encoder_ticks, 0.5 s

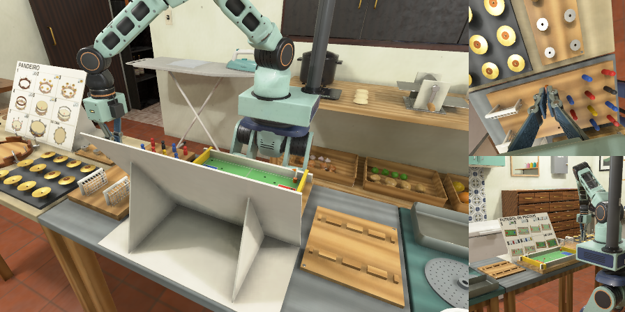R joints 19 50 -30 87 29 52 32, 470 -353 891, 1 1 -100, -100 1 -1, 4. Torso joints 379. Base. Camera 960 274 1296, -79 -36 -50, -42 91 1
2268,2611,1710,3034,2382,2635,2411,4,379,0,0,2048

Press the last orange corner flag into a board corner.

2251,2564,1691,3039,2357,2678,2426,0,379,0,0,2048
